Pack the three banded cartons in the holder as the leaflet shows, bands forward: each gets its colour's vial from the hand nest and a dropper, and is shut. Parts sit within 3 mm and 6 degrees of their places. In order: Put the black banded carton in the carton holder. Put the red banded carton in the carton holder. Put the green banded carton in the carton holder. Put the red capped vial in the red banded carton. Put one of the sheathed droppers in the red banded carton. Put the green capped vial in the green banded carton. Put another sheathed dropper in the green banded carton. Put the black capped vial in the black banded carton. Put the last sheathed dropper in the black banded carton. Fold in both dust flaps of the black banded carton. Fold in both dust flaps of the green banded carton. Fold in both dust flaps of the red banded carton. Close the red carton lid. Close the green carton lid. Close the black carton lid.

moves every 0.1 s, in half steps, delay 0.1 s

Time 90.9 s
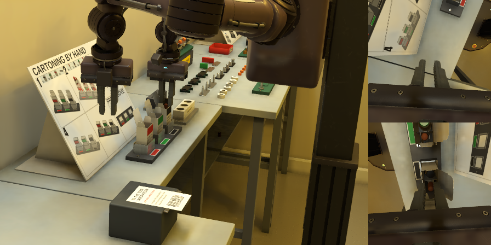C518 R492621678501600501403501526015e522516736 L460599587501598517600500496015e507527519

hold
hold
hold
R502472500
R502444500500496500540
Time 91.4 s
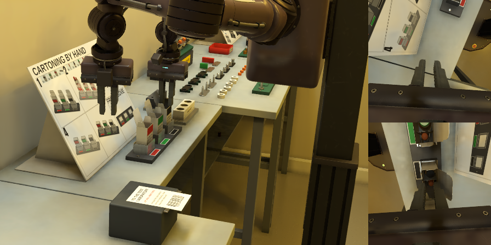C518 R492621679501600501403501526015e522516736 L460599587501598517600500496015e507527519

R502442500500472502540
R504454498500446500540e512466495
R502472496500428500540e507470491
R500486496498420500536e503478488
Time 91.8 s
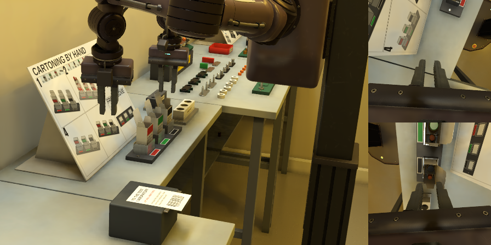C518 R492609678500600501400500505032e525509736 L460599587501598517600500496015e507527519

R500496496500418500500e499484490
R500498496500416500500
R502504496500416500500
R502510498500418500500e495488486
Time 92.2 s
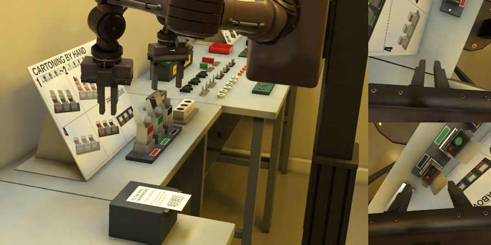C518 R491608677500600500417500445068e526505734 L460599587501598517600500496015e507527519

R502518496498424500500e493492485
R502526496498434500500e489500487
R502528498500452500500
R502524500500470502500
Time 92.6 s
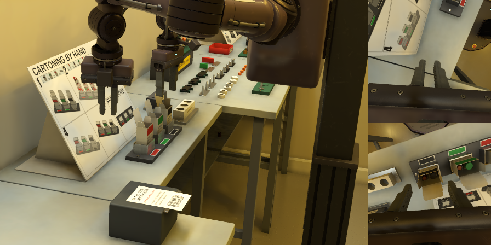C518 R491612676500600500460500408068e524503731 L460599587501598517600500496015e507527519

R504514500500486502500
R504502502500496500500
hold
hold
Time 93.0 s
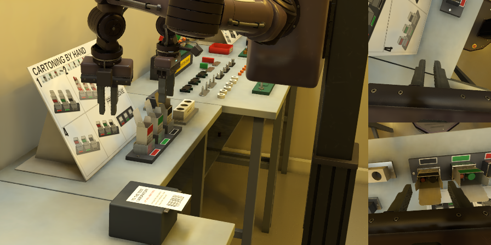C518 R491615676500600500474500403068e523504730 L460599587501598517600500496015e507527519

R502510502
R502522502
R504522502
R502514502
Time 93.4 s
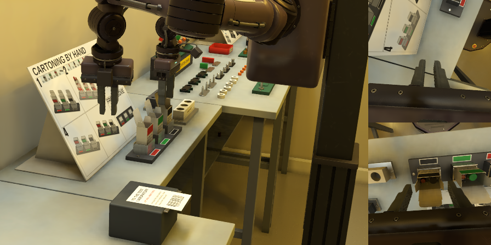C518 R491618676500600500474500403068e522506730 L460599587501598517600500496015e507527519

R502506502
hold
hold
R502498500500500502464
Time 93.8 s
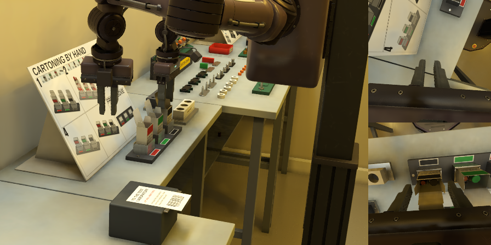C518 R491620676500600500474500403068e521507730 L460599587501598517600500496015e507527519

hold
hold
hold
hold
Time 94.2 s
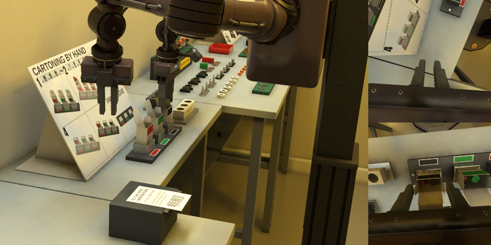C518 R491620676500600500474500403054e521507730 L460599587501598517600500496015e507527519

hold
hold
hold
R504500502502500498500
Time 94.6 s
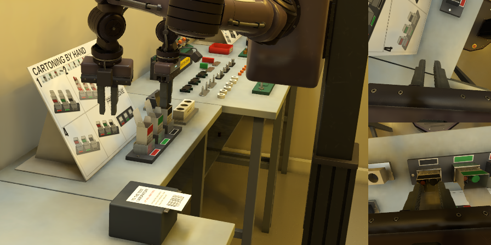C518 R491620676499600500474500403032e521507730 L460599587501598517600500496015e507527519

R504508500510500497500
R502516500518500496500
R502516500516500495500
R504516502508500497500
